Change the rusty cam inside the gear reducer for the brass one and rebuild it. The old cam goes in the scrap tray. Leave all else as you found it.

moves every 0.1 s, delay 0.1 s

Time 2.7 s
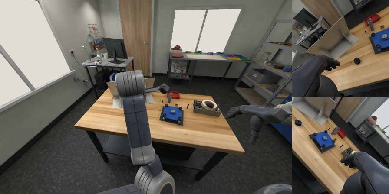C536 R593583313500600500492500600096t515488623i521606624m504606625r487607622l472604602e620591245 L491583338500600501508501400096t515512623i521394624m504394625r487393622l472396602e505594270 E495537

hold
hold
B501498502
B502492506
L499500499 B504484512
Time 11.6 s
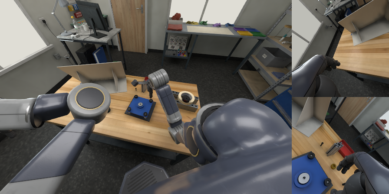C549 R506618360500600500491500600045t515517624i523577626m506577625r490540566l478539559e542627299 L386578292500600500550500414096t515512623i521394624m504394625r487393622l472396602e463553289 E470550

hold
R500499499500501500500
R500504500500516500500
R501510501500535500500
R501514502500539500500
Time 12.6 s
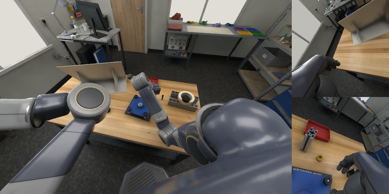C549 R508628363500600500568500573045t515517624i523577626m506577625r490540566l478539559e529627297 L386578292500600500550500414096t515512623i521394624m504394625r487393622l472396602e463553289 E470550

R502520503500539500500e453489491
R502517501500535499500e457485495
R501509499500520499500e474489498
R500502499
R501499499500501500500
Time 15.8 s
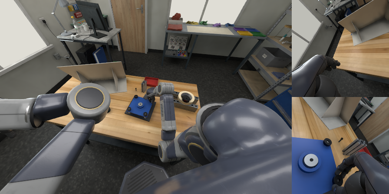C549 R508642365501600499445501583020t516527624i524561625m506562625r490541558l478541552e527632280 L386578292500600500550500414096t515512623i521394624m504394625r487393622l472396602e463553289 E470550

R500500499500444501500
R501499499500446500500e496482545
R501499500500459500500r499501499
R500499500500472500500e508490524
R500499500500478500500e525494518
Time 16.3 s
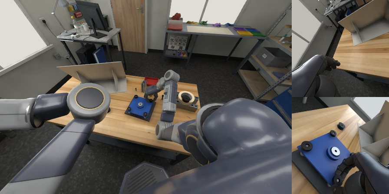C549 R508642365500600501400500503020t517527624i524561625m506562625r490542557l478542551e525624301 L386579292500600500550500414096t515512623i521394624m504394625r487393622l472396602e463553289 E470550

R500499500499479500500t497517495r500501499e536494518
R500499500499479500500e537492518
R500499500500476500500e537487521
R500499500500471500500e537480525
R500499500500468500500e533473529
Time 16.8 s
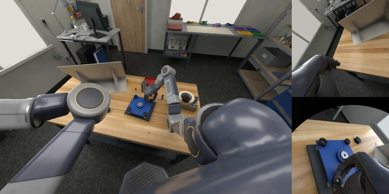C549 R508642364500600501408500460020t517526624i524561625m506561625r490543556l478542551e542620310 L386578292500600500550500414096t515512623i521394624m504394625r487393622l472396602e463553289 E470550

R500499500500466500500e528467531
R500500500500461500500e523459535
R501500500499458499500e514453536
R501499500499472499500e505467524
hold
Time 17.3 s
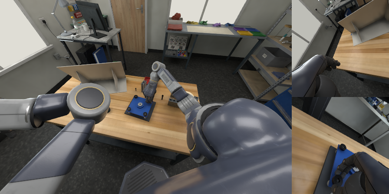C549 R508642364499600500455500410020t517526624i524561625m506562625r490543556l478542551e555602327 L386578292500600500550500414096t515512623i521394624m504394625r487393622l472396602e462553289 E470550

hold
hold
R500500500t497514496i499493498m500495498
R500500500500503499500t499505499i500497499m500498499e504495502
R499500500501513499500t501499500i500501500m500501500e513495499
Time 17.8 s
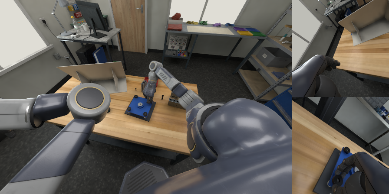C549 R509642364499600500463499407020t516527624i524561625m506562625r490543556l478542551e556599329 L386578292500600500550500414096t515512623i521394624m504394625r487393622l472396602e463553289 E470550

R500500500501525500500t501498500i500502500m500502500e521501492
R500500500500539500500t500497500i499503500m500503500
R501500499500550500500t500496500i499504500m500504500e525525469
R501499499500556500500i499507500m500506500r500499502l500500502
R500498499500557500500t499499500i500505500r500498506l500499504
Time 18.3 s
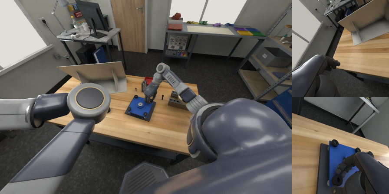C549 R508643364500600500419500441028t516523624i524566626m506566625r490543556l478542551e568604320 L386579291500600500550500414096t515512623i521394624m504394625r487393622l472396602e463553289 E470550

R499499499500556500500t499501500r500499504l501498506
R499499499500556500500r500497504l501499504
R500499499500556500500r500498504l500500503
R500499500500556500500l500500502
R500499500500557500500
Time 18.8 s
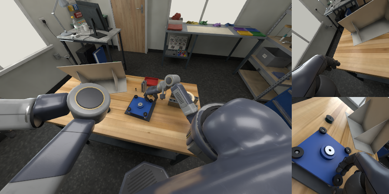C549 R509642365500600500410500543033t515522624i524570626m506570625r490539562l478540557e568622295 L386579292500600500550500414096t515512623i521394624m504394625r487393622l472396602e463553289 E470550

R500500499500557499500r500501502
R499500498500556499500l501499501
R500500498500556499500
R501500499500556499500e487496525
R501500499500555499500
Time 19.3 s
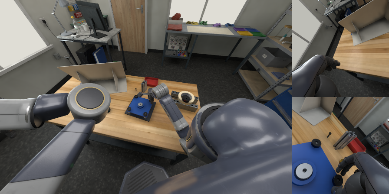C549 R509642365499600500494500600033t515523624i524570626m506571625r490540566l479539559e554630286 L386579292500600500550500414096t515512623i521394624m504394625r487393622l472396602e463553289 E470550

R500500499500546499500
R499500499499537499500
R500499499499532499500
R499497500500527499500e471496512
R499498499500520499500e461504494
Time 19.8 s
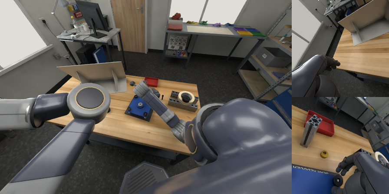C549 R509642365499600501569500572033t515523624i524570626m506571625r490540566l479539559e546625301 L386578292500600500550500414096t515512623i521394624m504394625r487393622l472396602e463553289 E470550

R499501497499514500500e461506486
R501501498499512500500e466503487
R501500499500512499500e469500490
R501499499500512499500e471498492
R501499499500512500500e473496494
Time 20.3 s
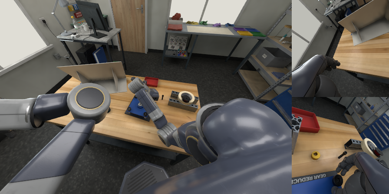C549 R509642365500600500588500548033t515523624i524570626m506571625r490540566l479539559e527627296 L386578292500600500550500414096t515512623i521394624m504394625r487393622l472396602e463553289 E470550

R500500499500512500500e474495495
R500500499501512500500e476494497
R500499499501511500500e480494498
R500499499500506500500
hold
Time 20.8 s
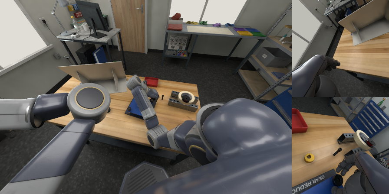C549 R509642365500600500596500528033t515523624i524570626m506571625r490540566l479539559e514624293 L386578292500600500550500414096t515512623i521394624m504394625r487393622l472396602e463553289 E470550

hold
hold
Rt500501500i500498500m500499500
Rt500505500i500494500m500495500
hold
Rt500504500i500494500m500495500
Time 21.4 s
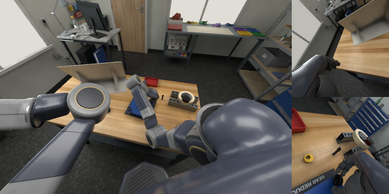C549 R509642365500600500596500526027t515525624i524567626m506568625r490540566l479539559e513624293 L386578292500600500550500414096t515512623i521394624m504394625r487393622l472396602e463553289 E470550

Rt500499500i500494500m500495500
Ri500496500m500498500
Rt500506499i499497499m500498499
Rt501514497i499496498m500496498r500500497l500500498
Rt502519495i499493497m500493497
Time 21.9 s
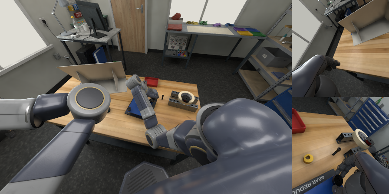C549 R509642365500600500596500526023t515526624i524563626m506564625r490540566l479539559e513624293 L386578292500600500550500414096t515512623i521394624m504394625r487393622l472396602e463553289 E470550

R500500499500486500500i499492497r500500497l501500497
R501500499500467500500i499490497m499492497r500500497
R501499499500454500500t501517495l501501498
R501499499500448500500m500492497r500500497l500500498
R500500499501446500500
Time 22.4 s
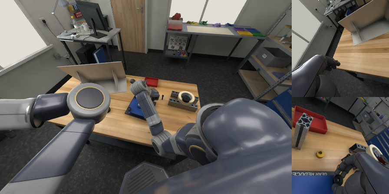C549 R509642365500600499570501571020t517528624i525562625m505563625r490540561l479540555e521629287 L386578292500600500550500414096t515512623i521394624m504394625r487393622l472396602e463553289 E470550

R500500499501446500500t499517495r500501497l500500498
R500500499500446500500
R500500500500445500500
R500500500500445501500r500501498l500501498
R500500500500446501500
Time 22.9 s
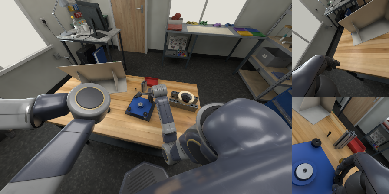C549 R509642365501600499475501597020t516528624i525562625m506563625r490541558l479540553e532633278 L386578292500600500550500414096t515512623i521394624m504394625r487393622l472396602e463553289 E470550

R500500500501446501500
R500500500500445501500i498493498r499501499l500501499
R500500500500445501500
R500500500500445501500
R500499500500453501500
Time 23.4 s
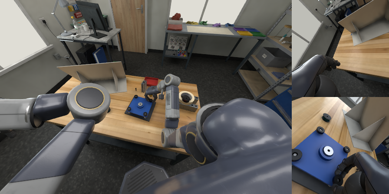C549 R508642365500600500404500529020t517528624i524562625m506563625r490542556l478541551e532629293 L386578292500600500550500414096t515512623i521394624m504394625r487393622l472396602e463553289 E470550

R500499500500465500500
R499499500500471500500e510488524
R499499500500473500500e526488523
R499499500499471500500e537484525
R499499500499468500500t497517495i498492497m500495498r500501500e539478528
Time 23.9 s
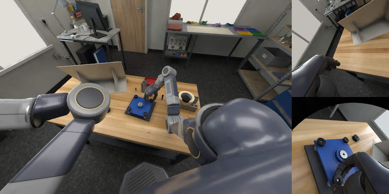C549 R508642365500600501406500465020t518528624i524562625m506563625r490542556l478542551e538622308 L386578292500600500550500414096t515512623i521394624m504394625r487393622l472396602e463553289 E470550

R499499500500467500500e534472529
R499500499500464500500e529465531
R499500499500458500500e522456536
R500500499499459500500e513455535
R500500500499476500500t496517495
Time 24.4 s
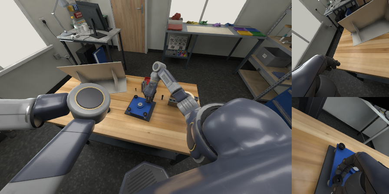C549 R508642364500600501451501413020t517528624i524562625m506563625r490543556l478542551e554606324 L386579292500600500550500414096t515512623i521394624m504394625r487393622l472396602e462553289 E470550

R500499500499492500500
hold
hold
R499500499500502500500t498512497i499494499m500495499e502496502
R499500499500504500500t500503500i500498500m500498500e506495501
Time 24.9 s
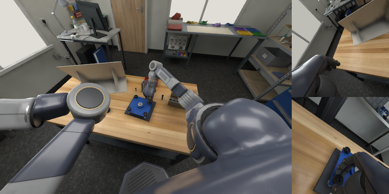C549 R509642364499600500464500407020t516528624i524562625m506564625r490543556l478542551e556599329 L386578292500600500550500414096t515512623i521394624m504394625r487393622l472396602e463553289 E470550

R499499499500513500500t500499500i500501500m500501500e512497498
R499500499500524499500t500498500i500503500m500502500e519501493
R499500499500539499500t500497499i500503499m500504499
R500499499500551500500t501497500i500504500m500504500e526525468
R501499499500555500500t501497500
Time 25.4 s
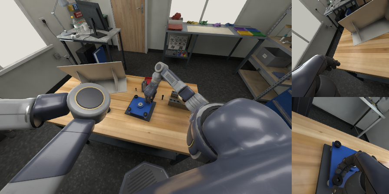C549 R508642364500600500426500433027t515524624i525566625m506567625r490543556l478542551e565601324 L386578291500600500550500414096t515512623i521394624m504394625r487393622l472396602e463553289 E470550

R500499499500556500500t500499500i500504500m500502500r500499502l500499501
R499499499500557500500i499503500m500502500r500497503l501497503
R499499499501557500500r500498506l501498505
R500499499501556500500r500499504
R500499499500556500500
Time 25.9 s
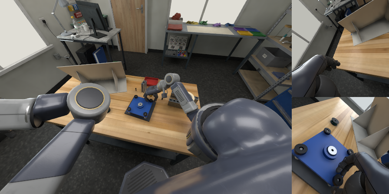C549 R508642365500600500406500533033t516523624i524570625m506570625r490540561l478539555e570619300 L386579292500600500550500414096t515512623i521394624m504394625r487393622l472396602e463553289 E470550

R500499500500556500500r500500502l500500502
R500499499500556499500r500500502
R500500499500556499500r500500502l500500502
R500501499500556499500r500500502l501500502
R500501498500557499500t499500500r500500502e486497524
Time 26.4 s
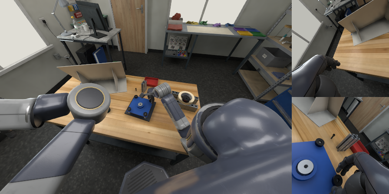C549 R509642365499600500483500599033t516523624i524570625m506570625r490540564l478539558e557629285 L386579292500600500550500414096t515512623i521394624m504394625r487393622l472396602e463553289 E470550

R500500499500555499500r500500502l501500502
R500499499500545499500l500500501
R500499499499534499500
R500499499499529499500
R499498499500527499500e477495515
